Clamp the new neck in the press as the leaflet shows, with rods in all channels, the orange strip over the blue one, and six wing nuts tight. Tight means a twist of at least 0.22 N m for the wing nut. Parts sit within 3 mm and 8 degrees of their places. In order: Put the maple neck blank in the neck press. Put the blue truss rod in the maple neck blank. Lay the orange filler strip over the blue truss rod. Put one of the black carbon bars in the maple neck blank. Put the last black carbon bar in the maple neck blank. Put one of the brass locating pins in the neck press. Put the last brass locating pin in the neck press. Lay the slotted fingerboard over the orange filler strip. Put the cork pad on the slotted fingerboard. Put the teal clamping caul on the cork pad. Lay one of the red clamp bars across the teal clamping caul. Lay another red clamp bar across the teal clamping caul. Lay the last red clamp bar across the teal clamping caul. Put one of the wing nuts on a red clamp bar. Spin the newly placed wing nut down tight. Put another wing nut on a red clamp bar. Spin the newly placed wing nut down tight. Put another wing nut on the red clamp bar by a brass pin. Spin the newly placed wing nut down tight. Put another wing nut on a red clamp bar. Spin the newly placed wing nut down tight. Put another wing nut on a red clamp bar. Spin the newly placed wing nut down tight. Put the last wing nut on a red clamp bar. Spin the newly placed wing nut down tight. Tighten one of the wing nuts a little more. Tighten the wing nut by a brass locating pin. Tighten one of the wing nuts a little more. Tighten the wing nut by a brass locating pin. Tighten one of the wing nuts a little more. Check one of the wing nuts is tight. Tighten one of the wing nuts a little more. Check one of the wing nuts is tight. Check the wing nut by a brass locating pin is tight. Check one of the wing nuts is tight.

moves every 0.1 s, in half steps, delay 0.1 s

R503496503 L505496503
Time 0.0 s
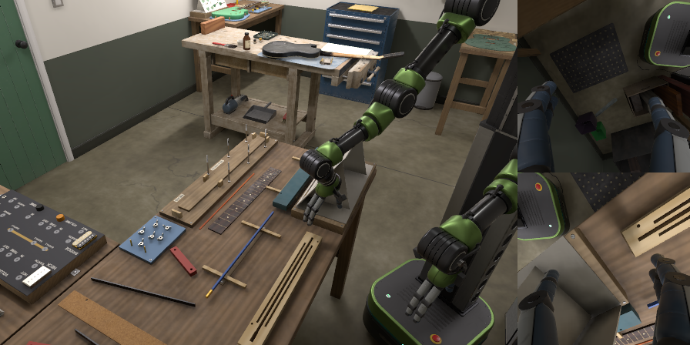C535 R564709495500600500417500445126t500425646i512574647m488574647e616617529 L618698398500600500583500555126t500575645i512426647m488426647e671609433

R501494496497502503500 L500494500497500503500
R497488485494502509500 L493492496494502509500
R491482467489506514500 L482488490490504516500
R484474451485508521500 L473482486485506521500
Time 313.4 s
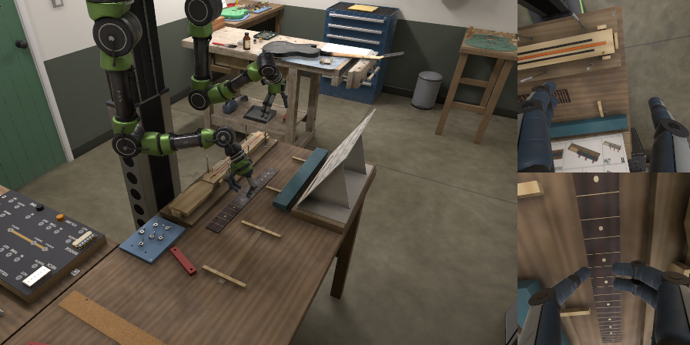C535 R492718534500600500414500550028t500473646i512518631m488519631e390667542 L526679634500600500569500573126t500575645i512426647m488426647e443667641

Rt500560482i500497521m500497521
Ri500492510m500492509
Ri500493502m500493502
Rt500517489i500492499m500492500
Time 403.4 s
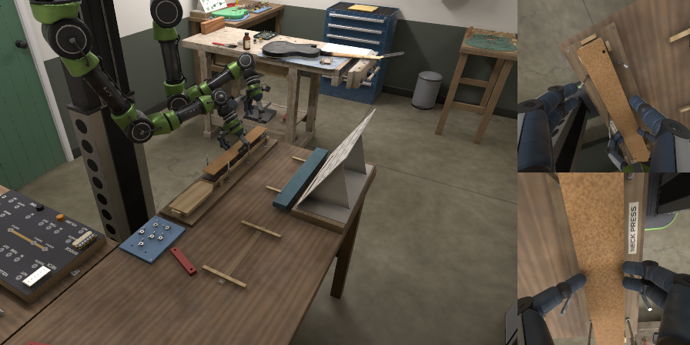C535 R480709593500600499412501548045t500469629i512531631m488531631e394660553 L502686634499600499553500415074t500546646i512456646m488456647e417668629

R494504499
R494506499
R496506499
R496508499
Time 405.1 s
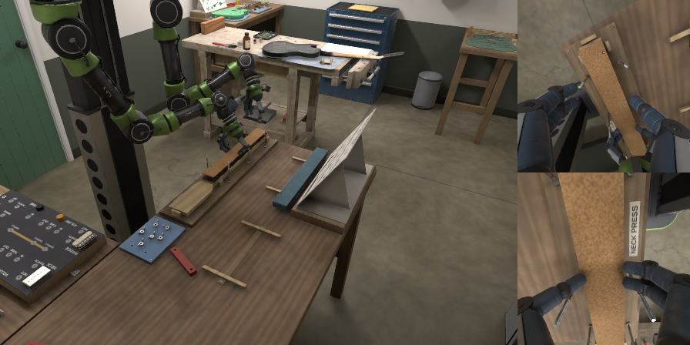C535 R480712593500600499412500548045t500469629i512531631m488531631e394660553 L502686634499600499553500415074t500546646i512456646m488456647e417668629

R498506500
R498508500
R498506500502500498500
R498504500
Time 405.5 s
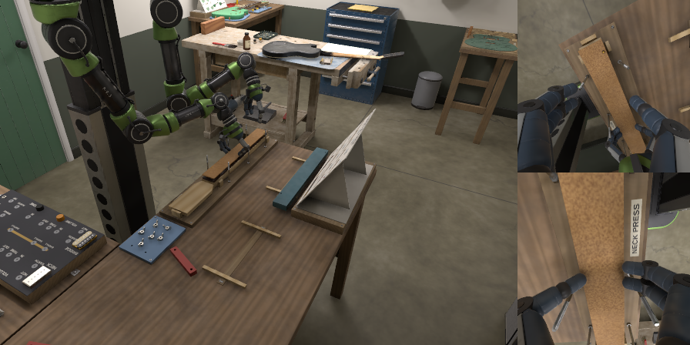C535 R480713593500600500412500548045t500469629i512531631m488531631e393660553 L502686634499600499553500415074t500546646i512456646m488456647e417668629

hold
hold
hold
R496500499
R496502499
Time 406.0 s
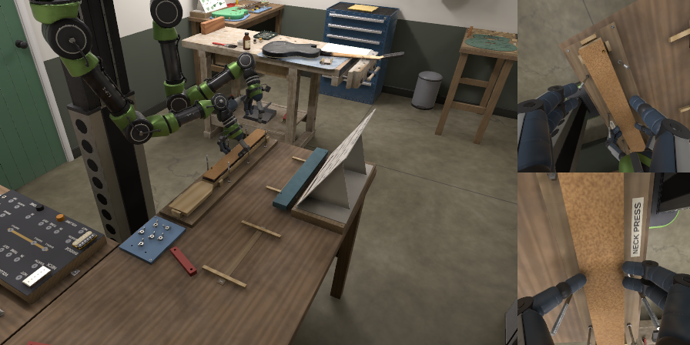C535 R480714593500600501412500548045t500469629i512531631m488531631e393660552 L502686634499600499553500415074t500546646i512456646m488456647e417668629

R496506499
R496506499
hold
hold
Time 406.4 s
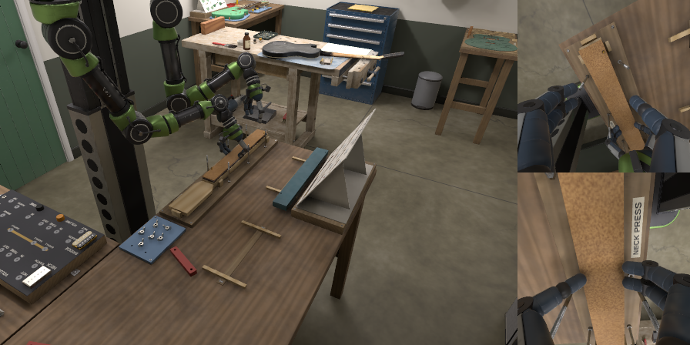C535 R480715593501600501412500548045t500469629i512531631m488531631e393660552 L502686634499600499553500415074t500546646i512456646m488456647e417668629

hold
Rt500507497i500495499m500495499
Rt500503499i500498500m500498500
Rt500499500i500501501m500501500
Rt500497501i500502503m500502501
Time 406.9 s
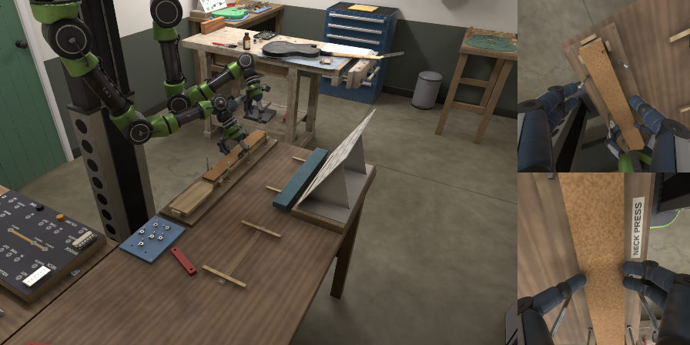C535 R480715593500600501412500548045t500469629i512531632m488531631e393660552 L502686634499600499553500415074t500546646i512456646m488456647e417668629

Rt500496504i500504505m500504503
Rt500491510i500508510m500508509
Rt500491512i500508511m500508511
Rt500493509i500505506m500505507
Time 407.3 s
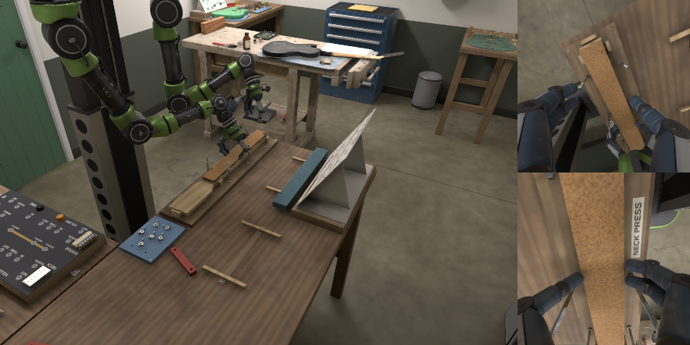C535 R480715593501600501412500548057t500463635i512538639m488537637e393660552 L502686634499600499553500415074t500546646i512456646m488456647e417668629

Rt500496505m500502503
Rt500499502m500500501
hold
Rt500501500
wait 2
R498486498 L511498488500498500500
R497472495 L526498475502492498500
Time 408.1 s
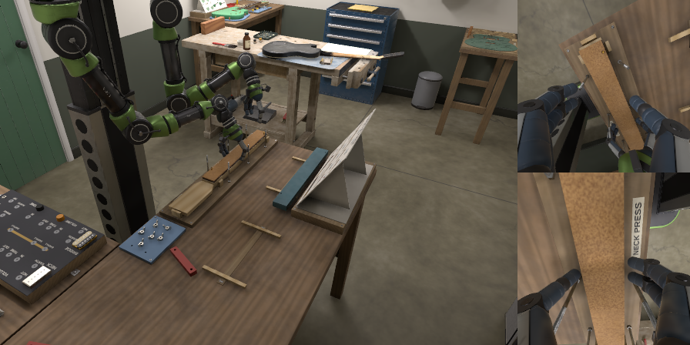C535 R480715593500600501412500548066t500458642i512541643m488541643e393660552 L502686634499600499553500415074t500546646i512456646m488456647e417668629

R497452495 L549498458502486498500
R495438493 L564498443502482498500
R495424493 L580500430500478500500
R494418490 L588500422500476500500
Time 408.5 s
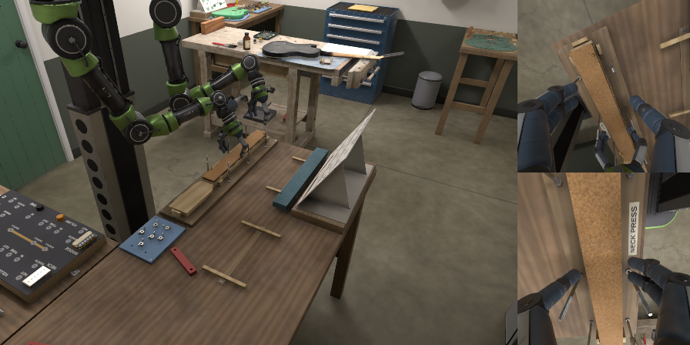C535 R480708593501600501412500548065t500458642i512541643m488541643e393660552 L509686628499600501558501419074t500546646i512456646m488455647e422667630

R491418488500498500500 L591502418500474498500
R487422485500494500500 L591502414500474498500
R481436483498486500500 L588502411500474498500
R477452483498480502500 L584504410498474498500
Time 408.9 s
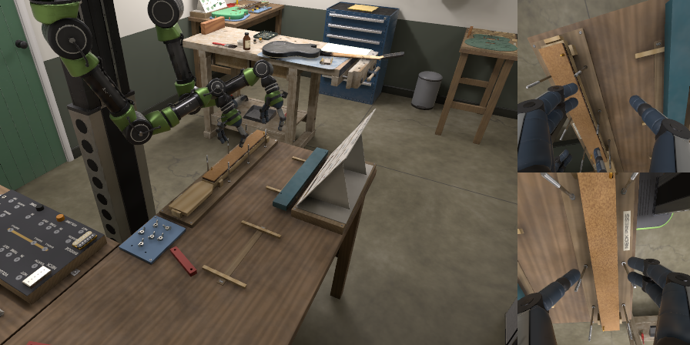C535 R479695591501600501412500547065t500458642i512541643m488541643e393660552 L524687615499600501569502428074t500546646i512456646m488455647e433666628

R472464479498474502500 L580512410498476498500
R466470478500472502500 L578520409499478496500
R460474477500472500500 L574532408500480498500
R454478475500472500500 L570540409500480498500
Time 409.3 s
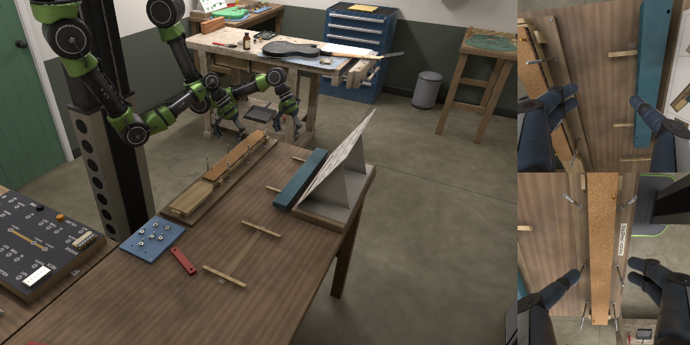C535 R475688588500600500406500534065t500458642i512541643m488541643e390662549 L539689600499600501579501438074t500546646i512456646m488455647e445663624

R452484475500472500500 L563544414500480498500
R450488474500474500500 L555544420500482498500
R456494478500478500500 L546538435498486498500
R463496481500484500500 L534530448498490498500
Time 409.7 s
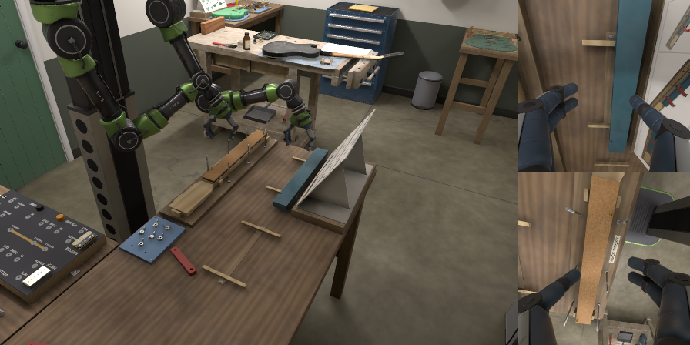C535 R468685584500600500402500519065t500458642i512541643m488541643e383664545 L550696585498600501585502448074t500546646i512456646m488455647e454658618

R476498488500490500500 L519518470
L507508485500496498500
hold
hold
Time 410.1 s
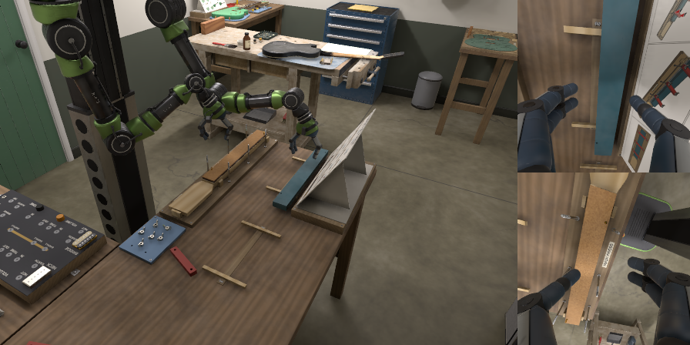C535 R463685581501600500401500512065t500458642i512541643m488541643e379666542 L555700579499600501587501451074t500546646i512456646m488455647e459656614

hold
R498500500
hold
hold
L496496499
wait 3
Rt500499500
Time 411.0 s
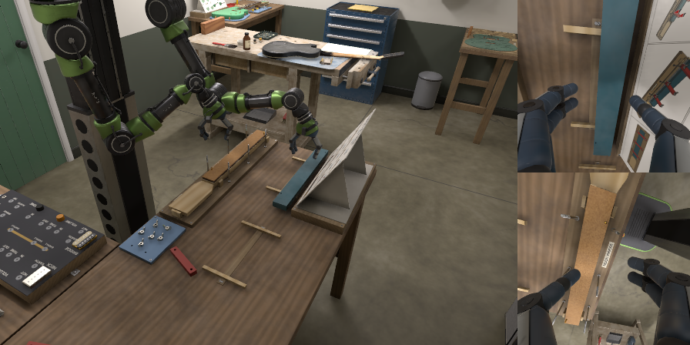C535 R463685581500600500401500512065t500458642i512541643m488541643e379666542 L555700579499600501588501452074t500546646i512456646m488455647e458656614

Rt500495502i500505502m500505502
Rt500485505i500514505m500515505
Rt500475505i500526505m500526505
Rt500473502i500526502m500526502
Ri500516500m500515500
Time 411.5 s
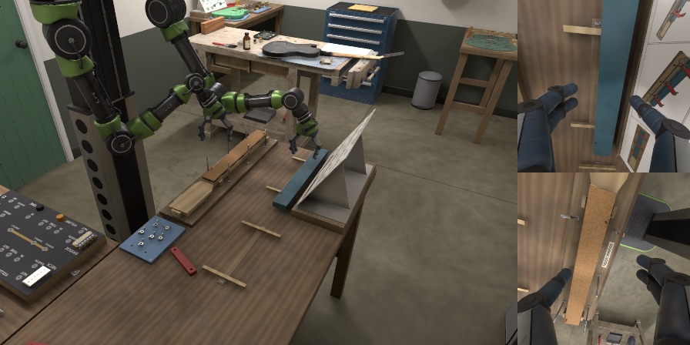C535 R463685581500600500401500512103t500440647i512560648m488560648e379666542 L555700579499600501588501452074t500546646i512456646m488455647e458656614

Rt500490498i500510498m500509498
Rm500504499
hold
L498498498t500497500i500502500m500503500
L501504496t500494499i500505500m500505500
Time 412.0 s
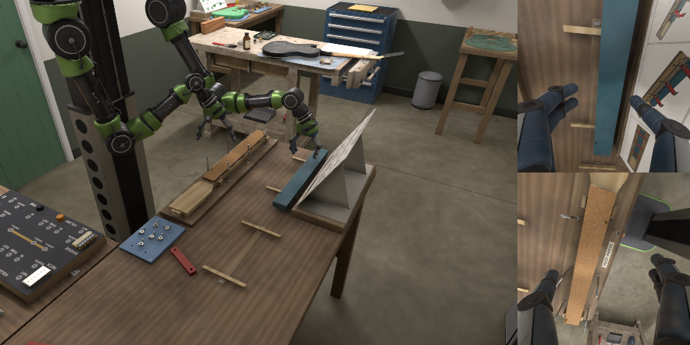C535 R463685581500600500401500512126t500425645i512574646m488573646e379666542 L555700579499600501588501452074t500546646i512456646m488455647e458656614

L506510493t500497500i500502500m500502500
L510520492t500492499i500507500m500507500
L514528491498498498500t500501500i500499500m500499500
L512536492m500499500
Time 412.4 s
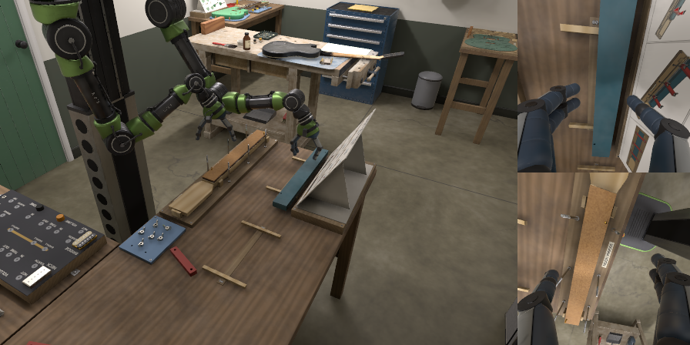C535 R463685581500600500401500512126t500425645i512574646m488574646e379666542 L556702578499600501588501452066t500542645i512459646m488459647e459655614

L510542494
L505544495
L503542497
L500536498
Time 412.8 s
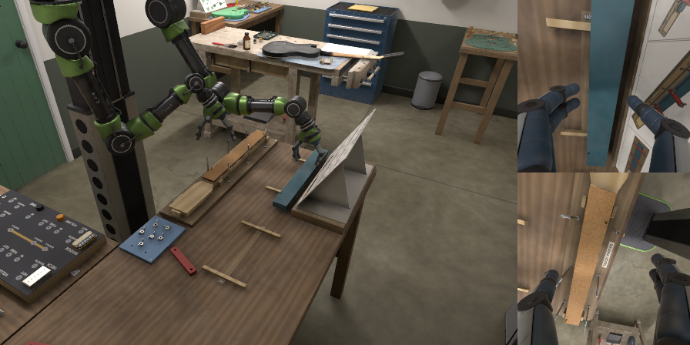C535 R463685581500600500401500512126t500425645i512574646m488574646e379666542 L558709577500600500588500453068t500543645i512458646m488458647e461655613

L498526500
L498516500
hold
hold
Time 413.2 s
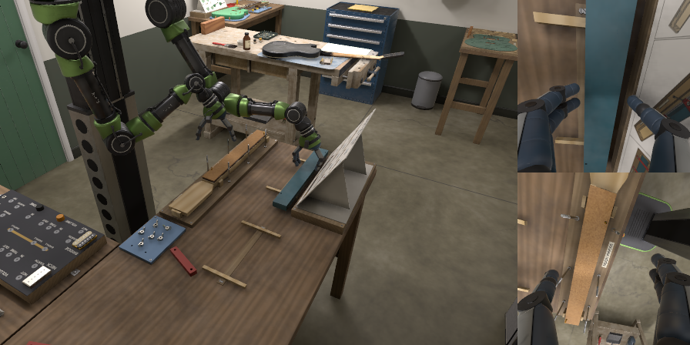C535 R463685581500600500401500512126t500425645i512574646m488574646e379666542 L559714577500600500588500453068t500543645i512458646m488458647e461654613

hold
L496498499
L496502501
L494504501
L494508501
L494510501
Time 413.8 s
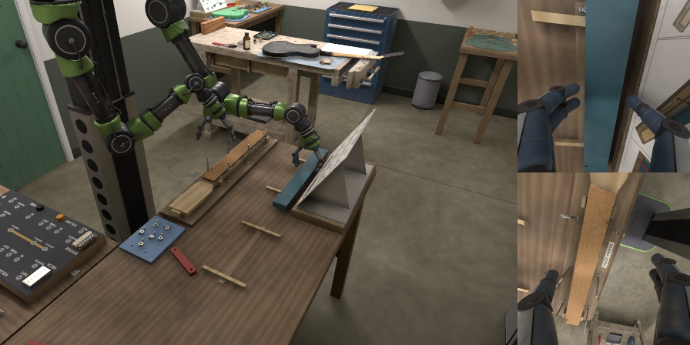C535 R463685581500600500401500512126t500425645i512574646m488574646e379666542 L559715577500600500588500453068t500543645i512458646m488458647e461655613

L494512501
L496514501
L498514500
L498514500
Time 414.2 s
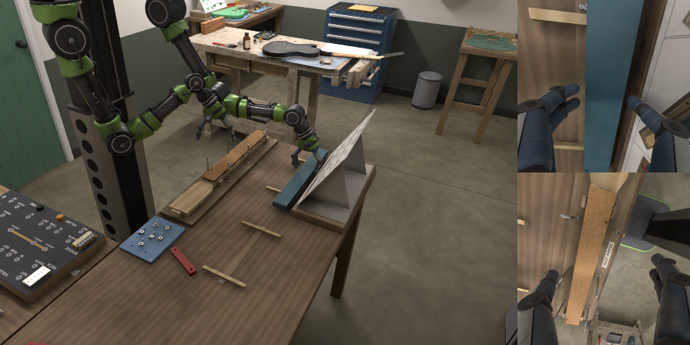C535 R463685581500600500401500512126t500425645i512574646m488574646e379666542 L558718577500600500588500453068t500543645i512458646m488458647e460655613

L498510500
L498510500
L498508500
hold
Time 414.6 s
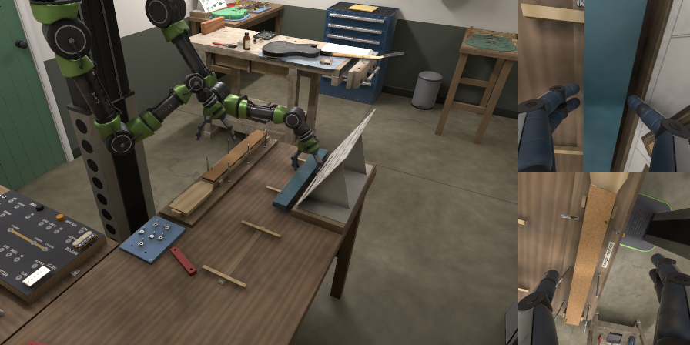C535 R463685581500600500401500512126t500425645i512574646m488574646e379666542 L558720577500600500588500453068t500543645i512458646m488458647e461655613

L498502500
hold
hold
Lt500495500i500505500m500505500
hold
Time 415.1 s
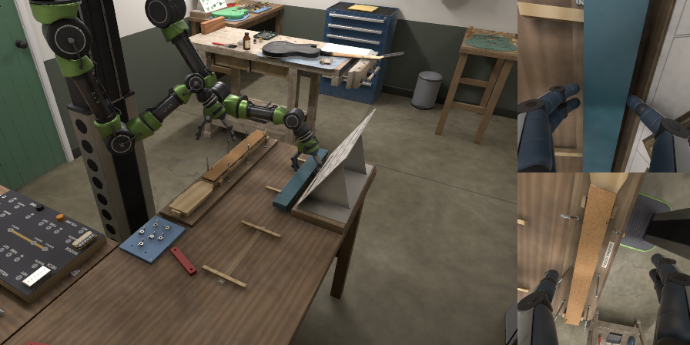C535 R463685581500600500401500511126t500425645i512574646m488574646e379666542 L558721577500600500588500453067t500542645i512458646m488458647e461655613

Lt500495500i500505500m500505500
Lt500495500i500505500m500505500
Lt500500501i500505500m500505500
Lt500501500i500505500m500505500
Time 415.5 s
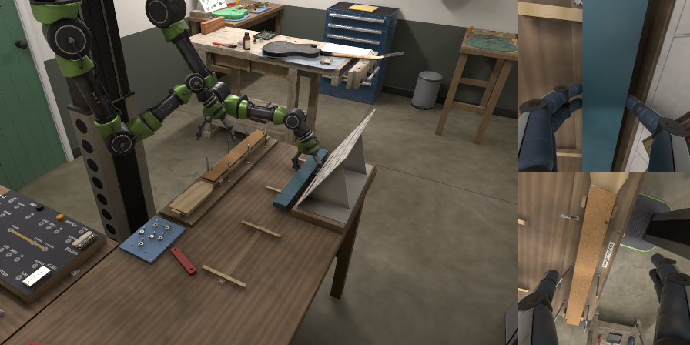C535 R464685581500600500401500512126t500425645i512574646m488574646e379666542 L558721577500600500588500453057t500537645i512464646m488464647e461655613

Li500501500m500500499
Lt500488498i500506499m500506499
Lt500474493i500516497m500516496
Lt500463487i500526493m500526493
Lt500465487i500527493m500528493
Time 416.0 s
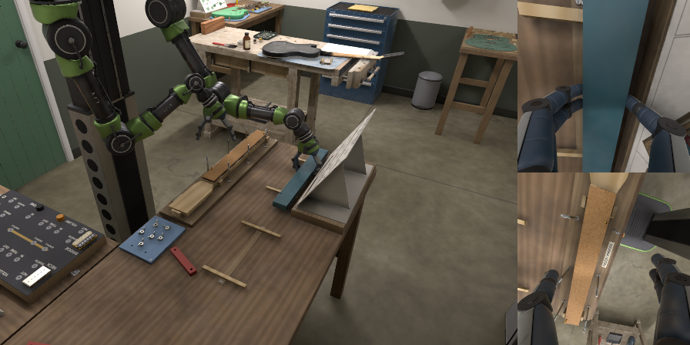C535 R463685581500600500401500512126t500425645i512574646m488574646e379666542 L558721577500600500588500453053t500536645i512466646m488466646e461655613

Lt500465487i500529492m500529492
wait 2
L496494499498500500500
L496492499498500502500
L496488499496500501500
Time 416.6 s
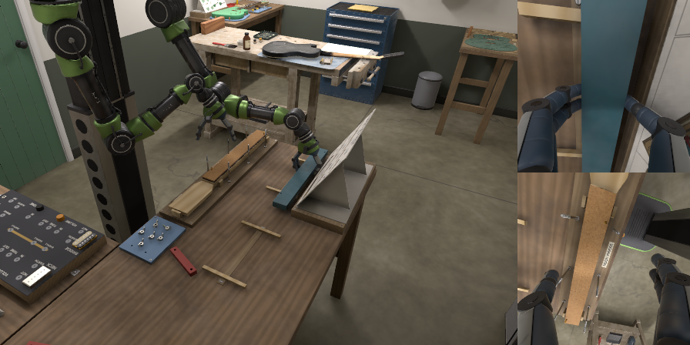C535 R463685581500600500401500512126t500425645i512574646m488574646e379666542 L558721577500600500588500453052t500534644i512466646m488466646e461655613

L498482502493500503500
L495476503493500503500
L493472503493500503500
L489466504493500503500
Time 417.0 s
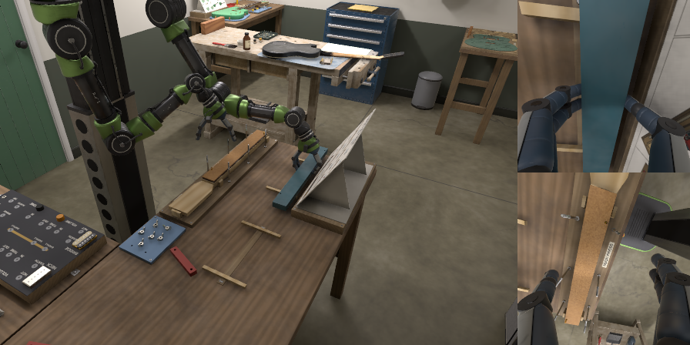C535 R464685581500600500401500512126t500425645i512574646m488574646e379666542 L558719577499600497588500453052t500534644i512466646m488466646e461655614

L487460505
L482460506495500503500
L480462508
L479468510
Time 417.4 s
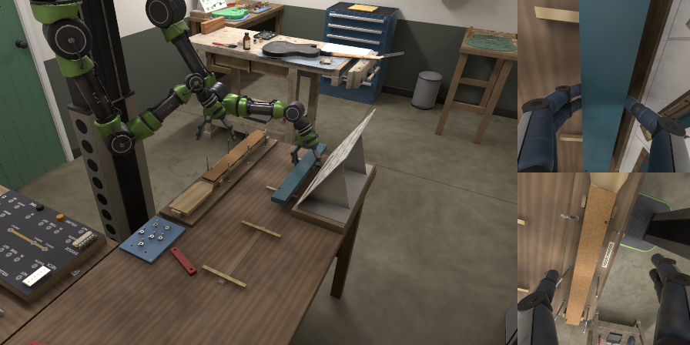C535 R464685581500600500401500512126t500425645i512574646m488574646e379666542 L556714578497600494588499453052t500534644i512466646m488466646e459656615

L479474510
hold
hold
hold
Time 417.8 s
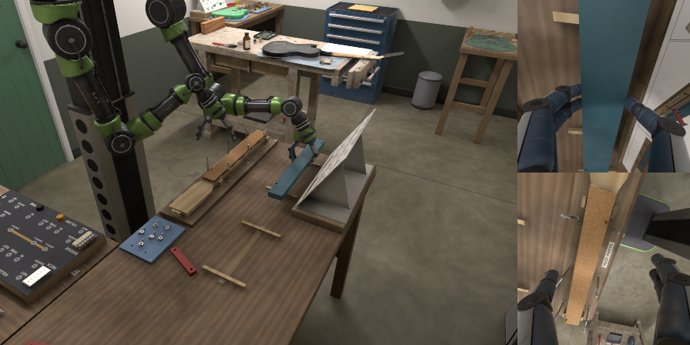C535 R463685581500600500401500512126t500425645i512574646m488574646e379666542 L553710579497600494588500453052t500534644i512466646m488466646e456657616

hold
L492486500
L487478505
L478466507
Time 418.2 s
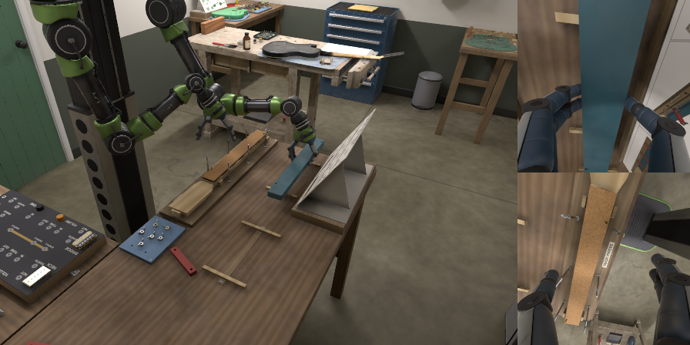C535 R464685581500600500401500512126t500425645i512574646m488574646e379666542 L553710580497600494588500453052t500534644i512466646m488466647e456658617

L473460512
L466452515498502502500
L459450517
L454452520
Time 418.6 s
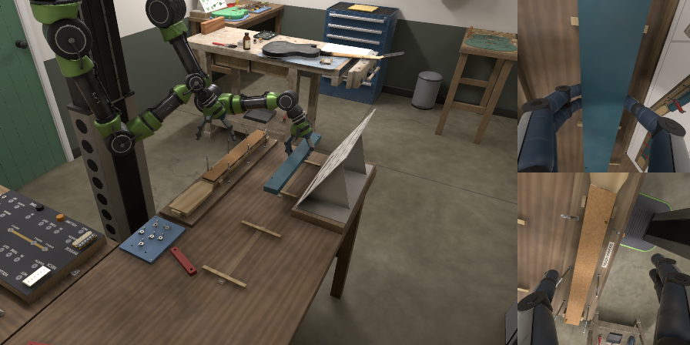C535 R463685581500600500401500512126t500425645i512574646m488574646e379666542 L549703582497600493588500452052t500534644i512466646m488466647e453659618

L451458524497500503500
L448464523
L443468524
L440472521
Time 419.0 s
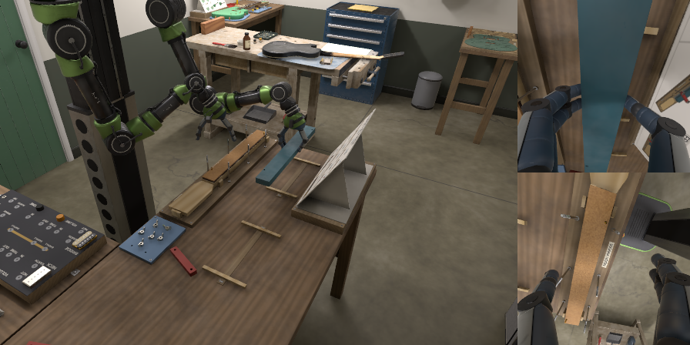C535 R463685581500600500401500512126t500425645i512574646m488574646e379666542 L541697586496600492588500452052t500534644i512466646m488466647e447662620

L442474522
L441476524
L439478525
L439480525
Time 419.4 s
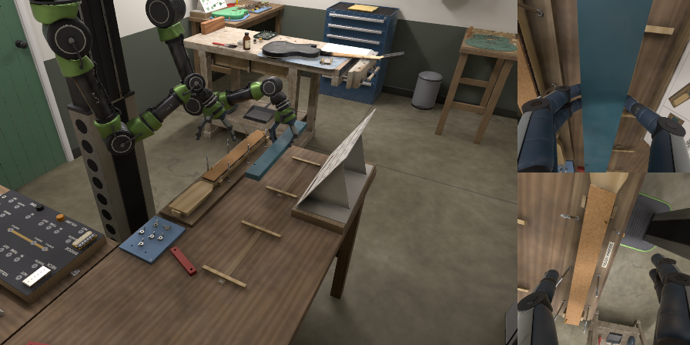C535 R463685581500600500401500512126t500425645i512574646m488574646e379666542 L531693589496600492588500452052t500534644i512466646m488466647e439664623

L437484525
L437490523
L437494523
L437496523
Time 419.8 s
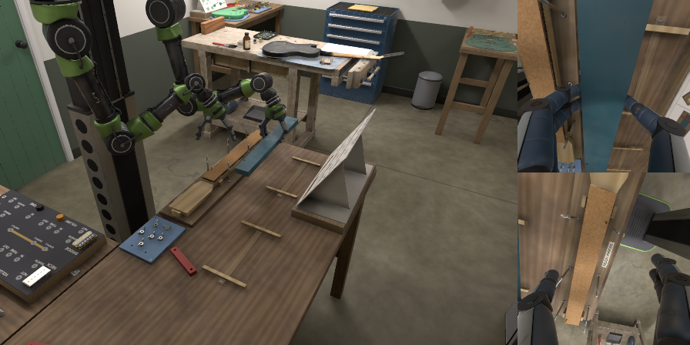C535 R463685581500600500401500512126t500425645i512574646m488574646e379666542 L521692594496600492588500452052t500534644i512466646m488466647e430666625

L439496523t500466488m500530490
L437496523
L437496523
L435496522
